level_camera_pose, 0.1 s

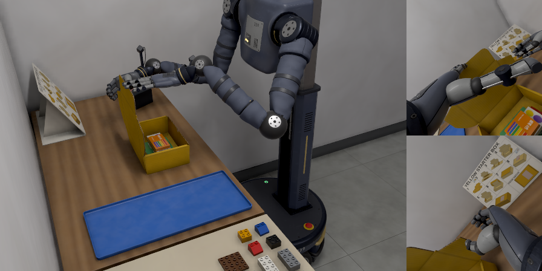R -384 742 1593, -15 11 -98, -97 18 17, 40, tips 15 19 124, 21 74 126, 4 74 126, -12 75 121, -27 77 109. L -216 693 1397, -46 89 -2, 89 46 4, 96, tips 122 -1 32, 27 -144 97, 4 -159 95, -18 -150 90, -38 -124 84. Base. Camera 1733, -3 52 85, 100 5 0
R404685648485511402403518517040t500500500i500500500m500500500r500500500l500500500 L446673599454589498589546504096t500500500i500500500m500500500r500500500l500500500 B500500500

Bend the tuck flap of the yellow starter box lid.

R404686648485511402403518517041m500501500 L450681601456590498590544505096t500501500i500501501m502509511r500510512
